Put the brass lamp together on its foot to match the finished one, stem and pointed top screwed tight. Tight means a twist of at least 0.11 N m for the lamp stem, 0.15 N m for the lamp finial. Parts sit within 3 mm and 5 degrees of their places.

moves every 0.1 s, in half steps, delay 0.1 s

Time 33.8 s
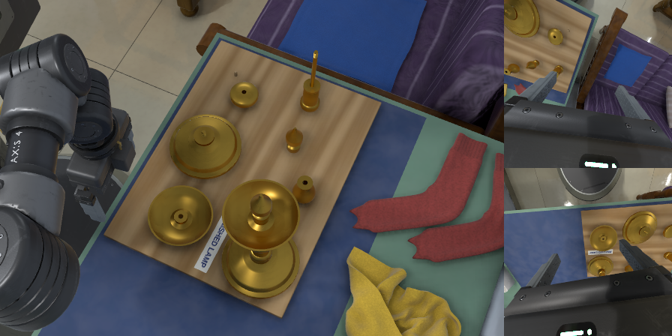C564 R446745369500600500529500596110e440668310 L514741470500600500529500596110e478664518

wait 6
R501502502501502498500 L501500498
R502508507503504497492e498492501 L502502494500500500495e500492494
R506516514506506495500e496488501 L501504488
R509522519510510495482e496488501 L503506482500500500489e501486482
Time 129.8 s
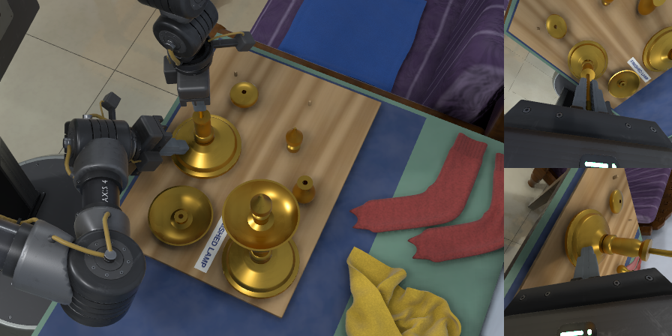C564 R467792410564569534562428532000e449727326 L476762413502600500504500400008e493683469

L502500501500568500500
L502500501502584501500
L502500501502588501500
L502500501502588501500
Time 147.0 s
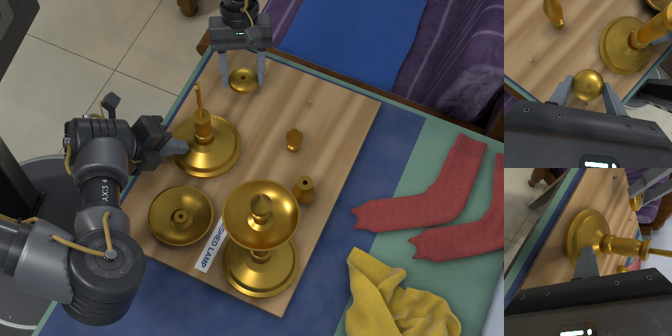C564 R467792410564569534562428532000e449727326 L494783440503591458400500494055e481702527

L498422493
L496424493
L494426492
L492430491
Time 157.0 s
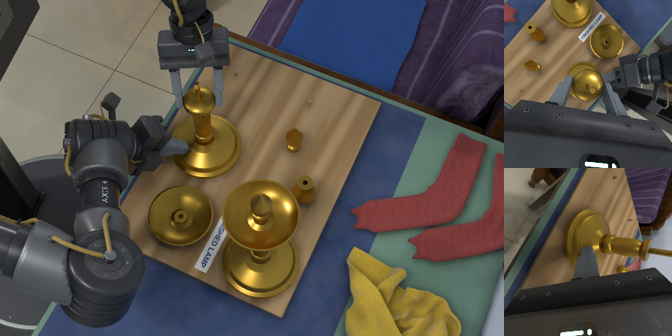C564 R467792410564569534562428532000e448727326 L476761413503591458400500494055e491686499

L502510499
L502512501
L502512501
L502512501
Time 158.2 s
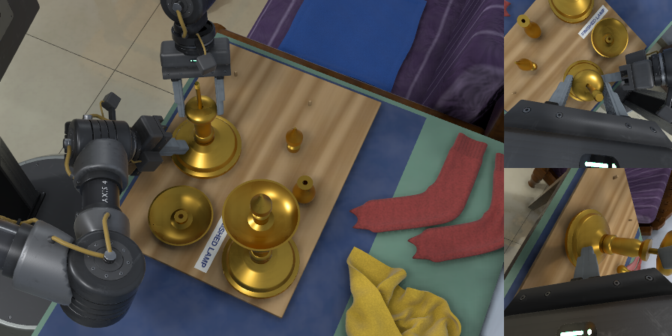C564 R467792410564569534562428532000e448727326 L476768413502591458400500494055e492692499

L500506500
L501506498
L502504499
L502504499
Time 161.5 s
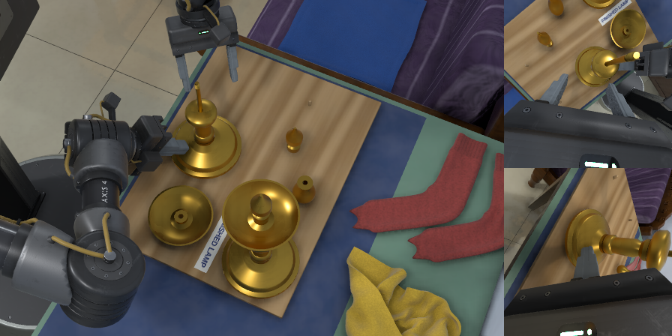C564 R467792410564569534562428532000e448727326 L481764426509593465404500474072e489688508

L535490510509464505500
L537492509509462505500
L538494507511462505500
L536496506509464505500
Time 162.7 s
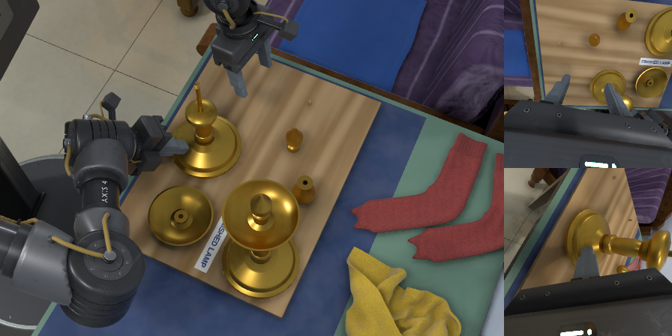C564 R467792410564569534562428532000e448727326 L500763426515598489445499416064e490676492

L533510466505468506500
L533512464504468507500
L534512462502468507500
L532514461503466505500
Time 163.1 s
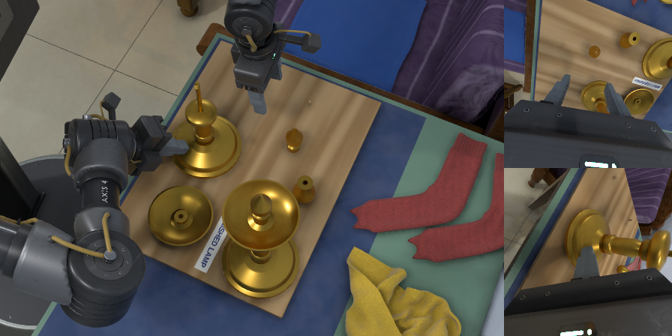C564 R467792410564569534562428532000e449727326 L506765419512599495465500406064e491675480

L531514459503468505500
L529516456500468506500
L529518456500468506500
L527520450500468508500
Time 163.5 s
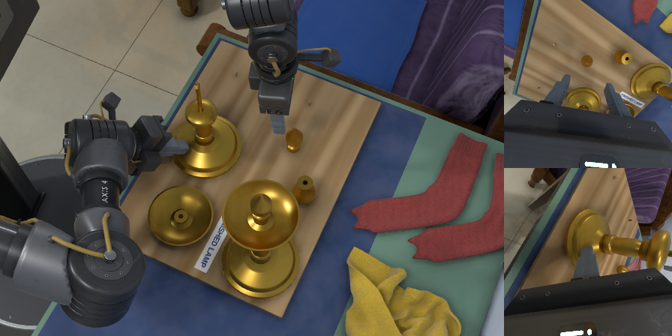C564 R467792410564569534562428532000e449727326 L512768411509600499487500401064e492678469

L525524443500468508500
L525526436500468506500
L523530436500470506500
L519532441498472506500
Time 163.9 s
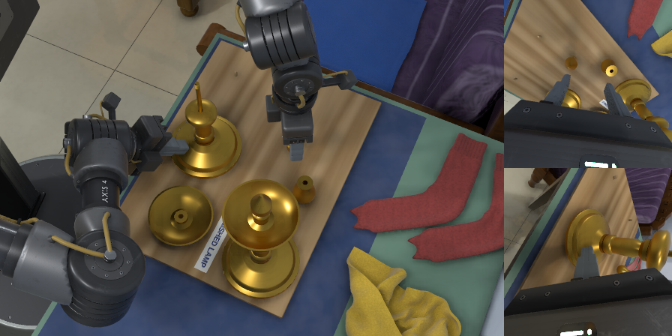C564 R467792410564569534562428532000e449727326 L516772400503600500509500400064e490684455

L515536448499476504500
L516534461499480502500
L515532469499484502500
L512530479499486502500
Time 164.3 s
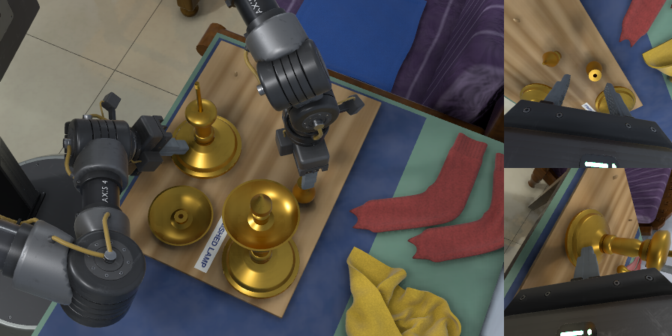C564 R467792410564569534562428532000e449727326 L519779390500600500524500403064e486691440

L509526484500490500500
L505520491500492500500
L504512495
hold
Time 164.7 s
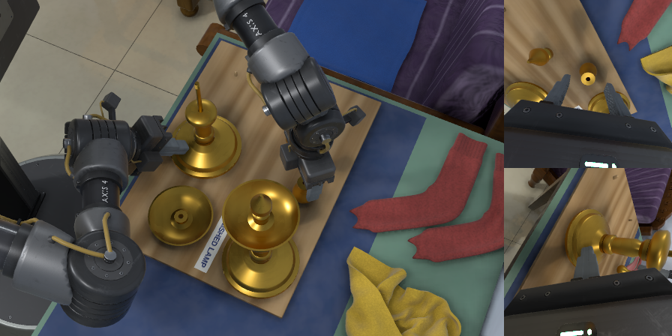C564 R467792410564569534562428532000e449727326 L521783388499600500531500405064e483697433

L502504499
hold
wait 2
L502512501500500500494
L504524501
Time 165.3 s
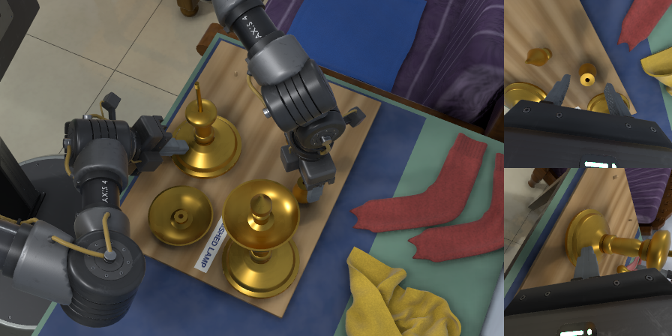C564 R467792410564569534562428532000e449727326 L521784387499600500531500405060e483698433

L504538501
L504546499
L502550499
L502548499
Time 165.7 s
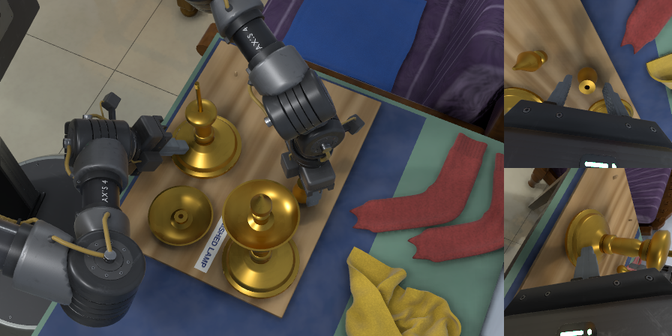C564 R467792410564569534562428532000e449727326 L521791388499600500531500405058e483702432

L502542501
L500534500
L501520502
hold
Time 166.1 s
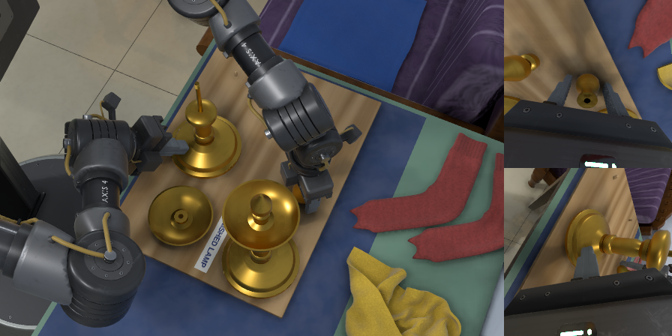C564 R467792410564569534562428532000e449727326 L521799388499600500531500405058e481708430

hold
hold
L501502498500500500460
L502502501500500500460
L502502501500500500460
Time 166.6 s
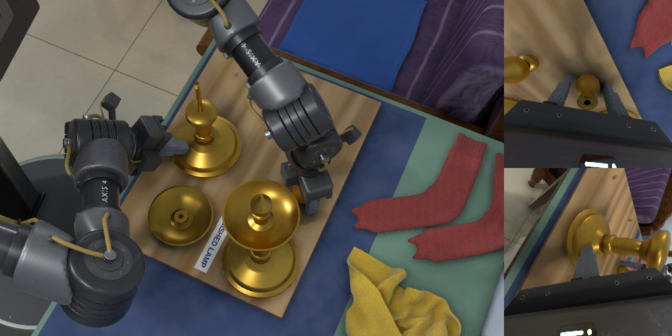C564 R467792410564569534562428532000e449727326 L521799388500600500531500405053e481708430

L504502501500500500460
L502502499500500500460
L502502499500500500490
L502502499500500500490
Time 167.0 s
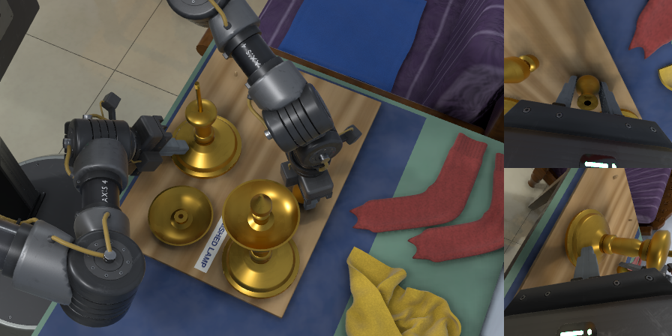C564 R467792410564569534562428532000e449727326 L521799388500600500531500405042e481709430

L502502499500500500490
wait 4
L502496501
L502490501
L502480501
L501470498
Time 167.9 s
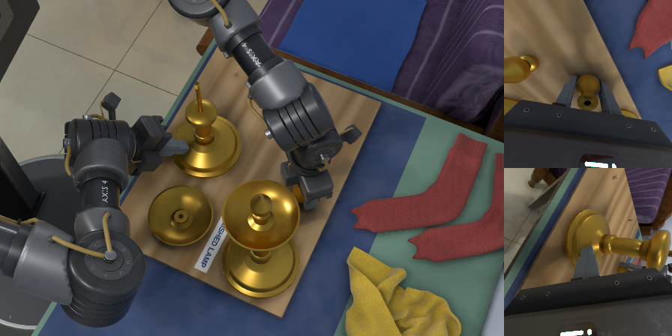C564 R467792410564569534562428532000e449727326 L521798388500600500531500405042e482707430

R500510500 L501460498
L500450500
L499444504
L494438507
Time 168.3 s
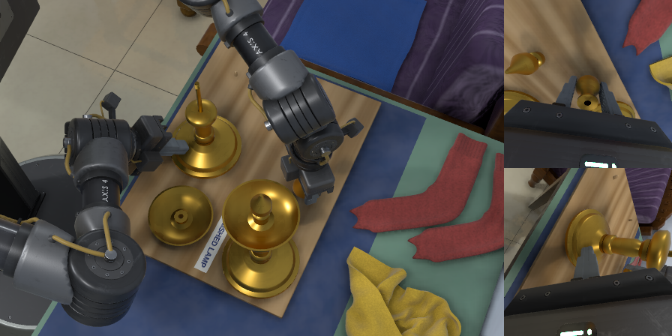C564 R467792410563570534562428532000e449727326 L521790388500600500531500405042e483701433

R500512500 L488436513e518440539
L483434522e518430547
L479434529
L474436532e514434554
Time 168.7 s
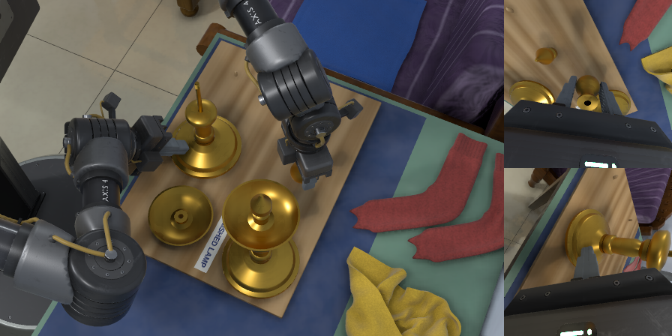C564 R467792410564569534562428532000e449727326 L519777391500600500531500405042e487689441

R500510500 L474440532e508434552
L475442535
R500512500 L473440530e500444544
L469438527e495436540
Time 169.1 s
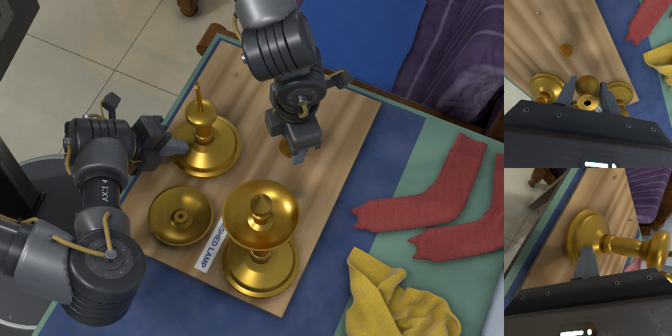C564 R467792410564570534562428532000e449727326 L513766397500600500531500405042e488677451

L466438524
R500510500 L464440523
L460444522e486442533
L458448523e482440532
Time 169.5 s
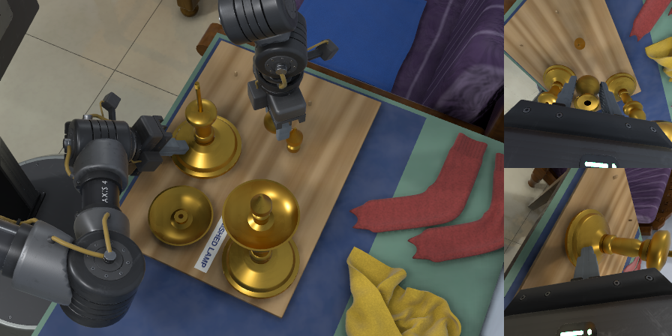C564 R467792410564570534562428532000e449727326 L506754402500600500531500405042e486666458

R500512500 L457454525
L456458523
L453464524
L450468523
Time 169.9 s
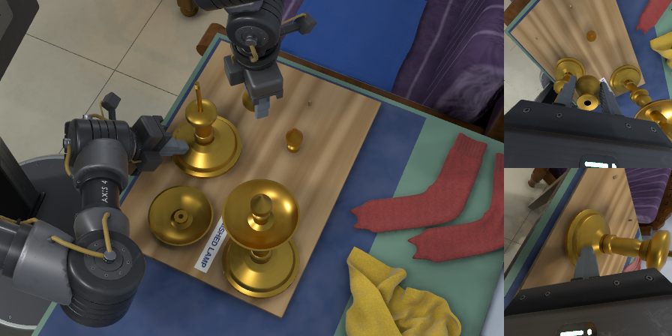C564 R467792410564569534562428532000e448727326 L499746406500600500531500405042e484659463

L442474521e490474528
R500510500 L437480517
L439488516
L446494515
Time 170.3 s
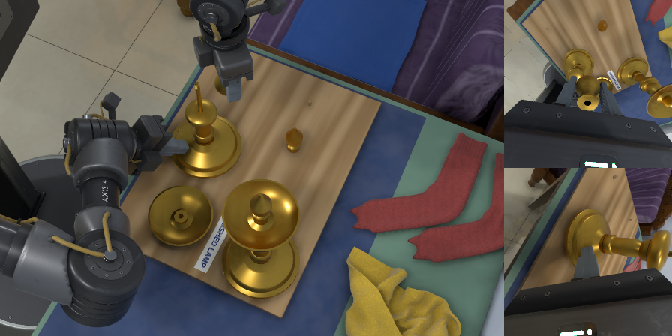C564 R467792410564569534562428532000e449727326 L487741410500600500531500405042e482654469

L454500514
L466502511
L477502506
L487502502
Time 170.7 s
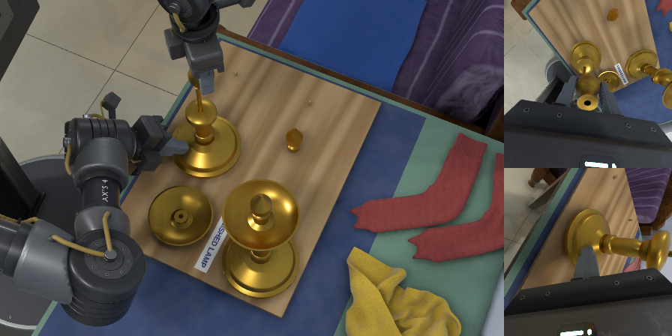C564 R467792410564570534562428532000e449727326 L477740413500600500531500405042e482653472

hold
hold
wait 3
L501502502
L503506505
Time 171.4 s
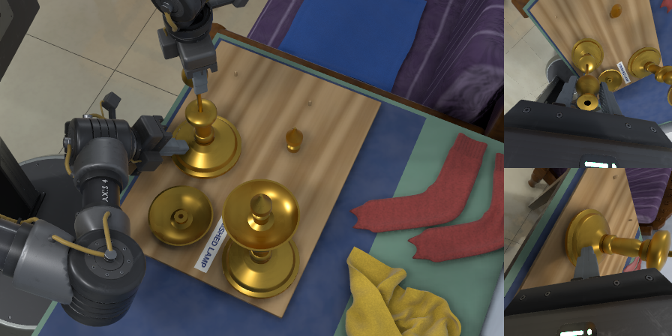C564 R467792410564570534562428532000e449727326 L476741413500600500531500405042e482653472

L502506507
L503504505
hold
L502500501
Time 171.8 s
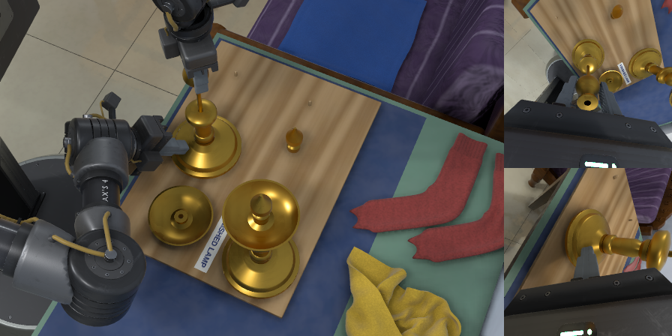C564 R467792410563570534562428532000e449727326 L476742414500600500531500405042e483654472

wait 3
L500500500
L501502498
L501504498
L502504499
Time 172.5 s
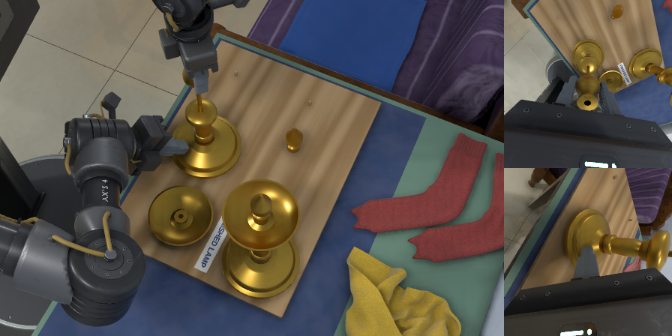C564 R467792410564570534562428532000e449727326 L476742414500600500531500405042e483654472

L502504501
L502504501
L502504501
L502504501
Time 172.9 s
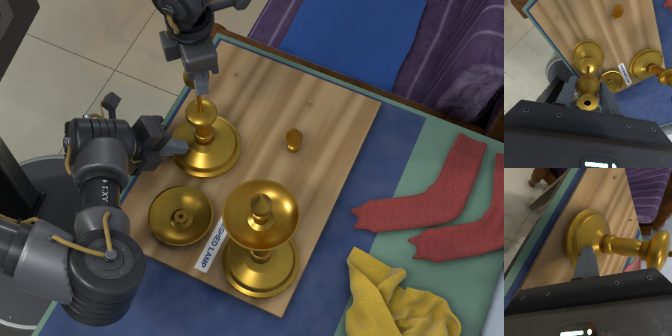C564 R467792410564570534562428532000e449727326 L476743414500600500531500405042e483655472

L502506501
L502506501
L502506501
L500506500
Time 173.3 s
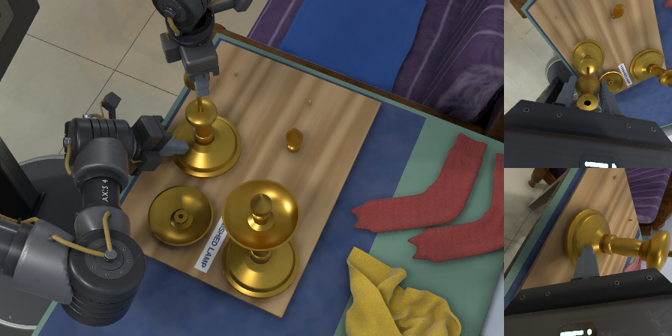C564 R467792410563570534562428532000e449727326 L476745414500600500531500405042e484656472

L498508499
L498506499
L501506498
L502504499
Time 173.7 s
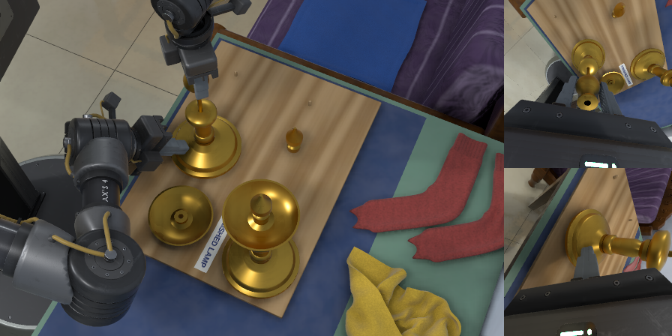C564 R467792410563570534562428532000e449727326 L476746414500600500531500405042e484657472

L502504501
L502504501
L502504501
L502506501
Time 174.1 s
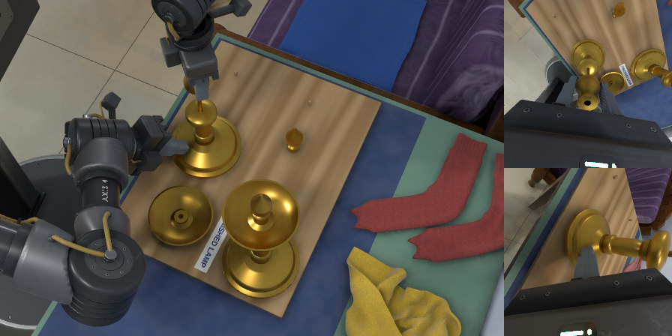C564 R467792410564570534562428532000e449727326 L476747414500600500531500405042e484658471

L502506501
L499508502e500500500
L500508500
L500510500
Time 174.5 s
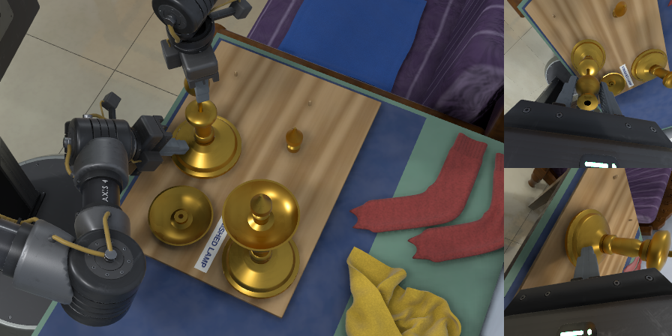C564 R467792410563570534562428532000e449727326 L476749414500600500531500405042e485658471

L502512501
L502512501
L501512498
L501510498
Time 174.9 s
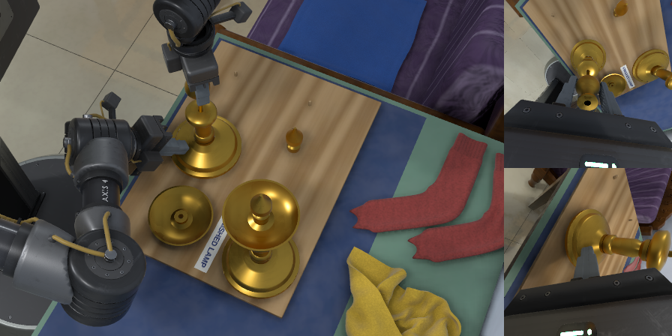C564 R467792410563570534562428532000e449727326 L476751414500600500531500405042e485660471

L501510498
L502510499
L502512499
L502514499
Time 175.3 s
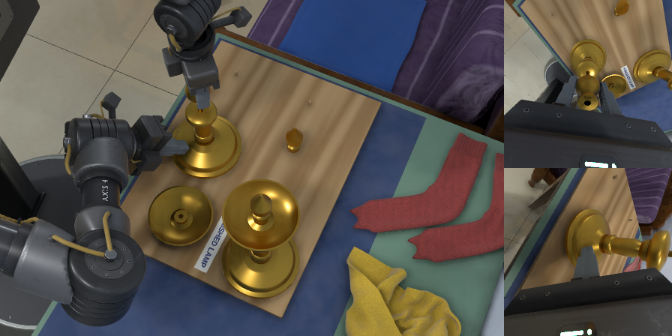C564 R467792410564570534562428532000e449727326 L476754413500600500531500405042e486662470

L500514500
L500512500
L500510500
L502510499
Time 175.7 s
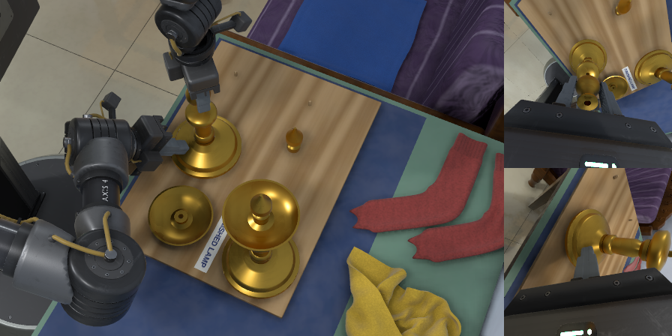C564 R467792410563570534562428532000e449727326 L476756413500600500531500405042e487664469

L500510500
L500510500
L500510500
L502512501
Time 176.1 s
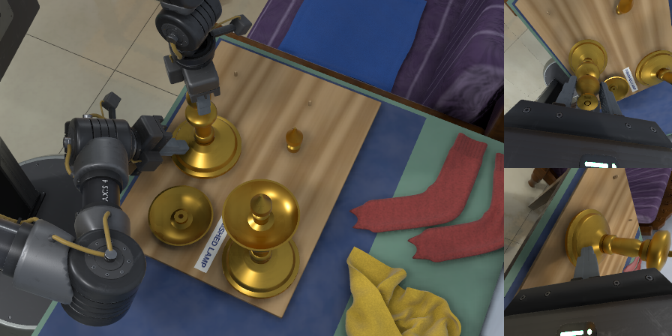C564 R467792410563570534562428532000e449727326 L476758413500600500531500405042e487665469

L502512501
L502512501
L502512501
L502512501
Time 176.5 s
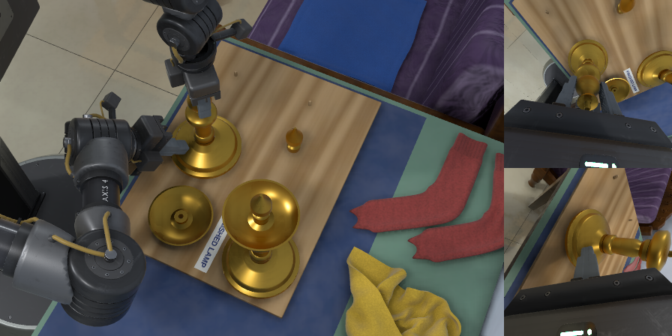C564 R467792410563570534562428532000e449727326 L476761413500600500531500405042e488667468

L502512501
L502510501
L502508499
L502506499
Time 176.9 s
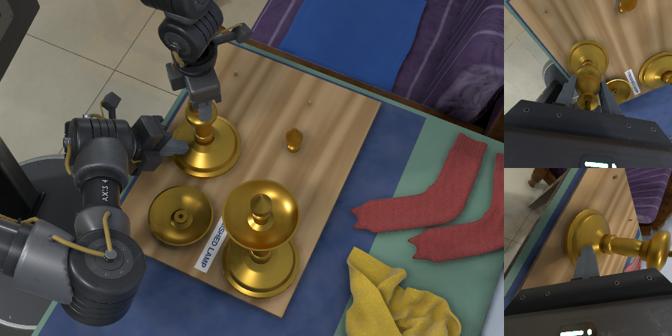C564 R467792410563570534562428532000e449727326 L476764413500600500531500405042e489669468

L502504501
L502504501
R500512500 L502504501
L502504501
